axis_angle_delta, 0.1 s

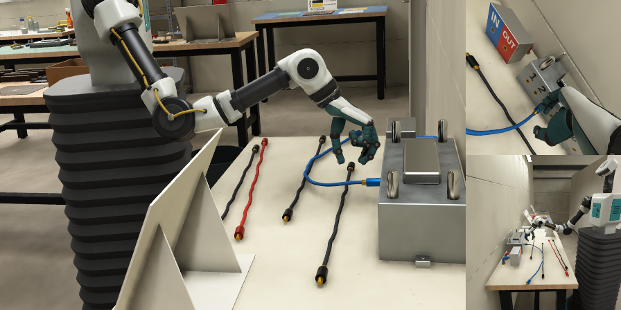R 527 -384 105, -8 -13 -99, 100 3 -9, 31, tips 15 24 125, 23 69 126, 6 70 125, -10 41 66, -21 39 60. Base. Camera 294 -1647 521, -2 96 -29, 100 -1 -9

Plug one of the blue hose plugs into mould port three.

position: 0.0 -0.1 -0.1; rotation: 0.19 -0.10 -0.98 28.9; gripper: 3.1; thumb: 0.0 0.0 0.0; index: 0.0 0.0 -0.1; middle: 0.0 0.0 0.0; ring: 0.0 0.0 0.0; little: 0.0 0.0 0.1
base: 0.0 0.0 0.0
